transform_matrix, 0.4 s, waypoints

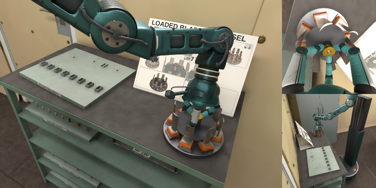R 354 -435 88, 24 -3 -97, 97 -9 24, 31, tips 0 -24 152, 19 11 152, -21 12 153. Base. Camera -165 -396 523, 77 22 -59, 30 -95 4
matrix: 0.099 0.966 0.241 0.354 0.995 -0.094 -0.032 -0.435 -0.008 0.243 -0.970 0.088; gripper: 0.031; thumb: 0.000 -0.024 0.152; index: 0.019 0.011 0.152; middle: -0.021 0.012 0.153
base: 0.000 0.000 0.000

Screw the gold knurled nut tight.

matrix: 0.837 0.532 0.129 0.354 0.548 -0.811 -0.204 -0.435 -0.004 0.242 -0.970 0.090; gripper: 0.016; thumb: 0.000 -0.010 0.146; index: 0.002 0.001 0.142; middle: -0.001 0.000 0.142
